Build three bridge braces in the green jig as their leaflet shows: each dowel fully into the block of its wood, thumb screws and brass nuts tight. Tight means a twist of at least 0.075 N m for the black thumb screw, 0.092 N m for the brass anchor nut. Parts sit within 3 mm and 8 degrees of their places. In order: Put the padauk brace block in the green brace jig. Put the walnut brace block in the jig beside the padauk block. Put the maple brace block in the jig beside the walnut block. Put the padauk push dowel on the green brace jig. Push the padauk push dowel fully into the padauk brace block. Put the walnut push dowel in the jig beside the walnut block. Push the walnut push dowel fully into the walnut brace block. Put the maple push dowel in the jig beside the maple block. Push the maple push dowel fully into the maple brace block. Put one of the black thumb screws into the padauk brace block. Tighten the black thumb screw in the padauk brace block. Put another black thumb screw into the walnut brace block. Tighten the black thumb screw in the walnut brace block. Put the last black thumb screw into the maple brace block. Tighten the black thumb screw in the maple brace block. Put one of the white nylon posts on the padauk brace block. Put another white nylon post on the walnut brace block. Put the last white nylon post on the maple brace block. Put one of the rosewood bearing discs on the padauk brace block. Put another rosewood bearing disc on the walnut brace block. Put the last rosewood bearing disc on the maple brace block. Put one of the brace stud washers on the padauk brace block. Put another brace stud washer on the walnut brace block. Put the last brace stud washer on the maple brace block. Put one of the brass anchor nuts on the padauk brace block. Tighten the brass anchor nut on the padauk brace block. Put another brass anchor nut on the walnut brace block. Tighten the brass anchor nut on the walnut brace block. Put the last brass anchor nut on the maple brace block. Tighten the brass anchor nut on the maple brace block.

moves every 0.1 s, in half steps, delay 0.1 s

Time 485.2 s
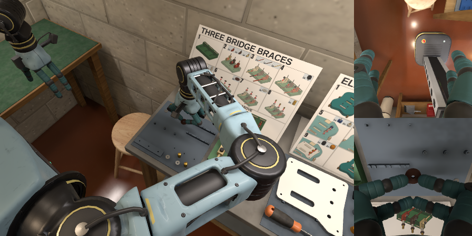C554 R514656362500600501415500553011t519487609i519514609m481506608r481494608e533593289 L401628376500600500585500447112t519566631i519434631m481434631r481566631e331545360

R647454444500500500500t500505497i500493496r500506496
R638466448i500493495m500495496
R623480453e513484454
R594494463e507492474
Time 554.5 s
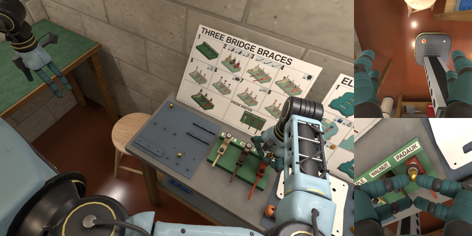C554 R571654324500600500545500410008t519488609i519512609m481509608r481491608e540593254 L401628376500600500585500447112t519566631i519434631m481434631r481566631e332544360

Rm500502500r500498500
R500498498500494500500
R499498496500482500500m500502501
R503498493500450500500
R508498488500410500500r500499501
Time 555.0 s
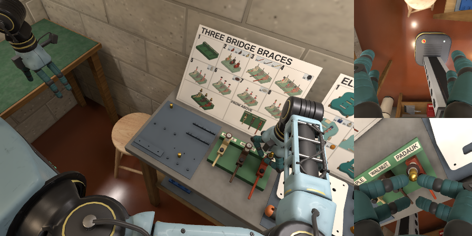C554 R571654324500600500548500412009t519487609i519513609m481512608r481488608e540593254 L401628376500600500585500447112t519566631i519434631m481434631r481566631e332544360

R513498485500378500500
R517498486500360500500
R520498489500354500500
R522498495500352500500e502492510
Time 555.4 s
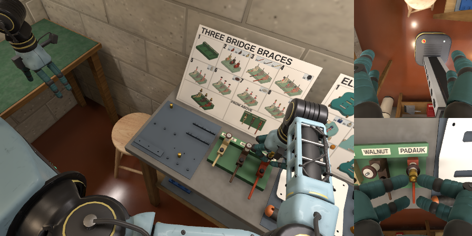C554 R573654322500600500588500453009t519487609i519513609m481512609r481488609e540593253 L401628376500600500585500447112t519566631i519434631m481434631r481566631e332544360

R522498499500352500500
R522498506500352500500
R518498508500352500500
R517498513502352500500
